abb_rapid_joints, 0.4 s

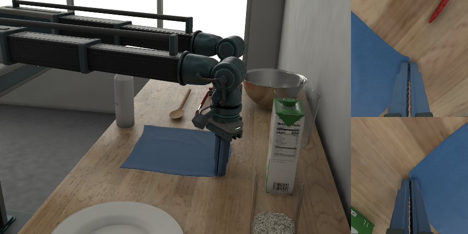R joints 13 224 224 1 -92 -61, 870 -357 13, -3 3 -100, -73 68 4, 2. L joints -19 230 234 2 -90 -23, 861 -126 13, -2 -3 -100, 68 73 -4, 2. Torso joints 672. Camera 916 -1172 488, -17 91 -39, 98 19 1
T_ROB_R: MoveAbsJ [13.2,224.4,224.4,1.2,-92.0,-60.5], vmax, fine, tool0;
T_ROB_R: g_MoveTo 1.9;
T_ROB_L: MoveAbsJ [-19.5,229.8,234.4,2.1,-90.3,-23.2], vmax, fine, tool0;
T_ROB_L: g_MoveTo 2.4;
Set_torso [672.1];

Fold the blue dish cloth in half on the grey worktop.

T_ROB_R: MoveAbsJ [12.9,222.4,222.4,0.6,-91.2,-60.3], vmax, fine, tool0;
T_ROB_R: g_MoveTo 0.0;
T_ROB_L: MoveAbsJ [-19.5,229.7,234.3,2.5,-90.2,-23.2], vmax, fine, tool0;
T_ROB_L: g_MoveTo 0.4;
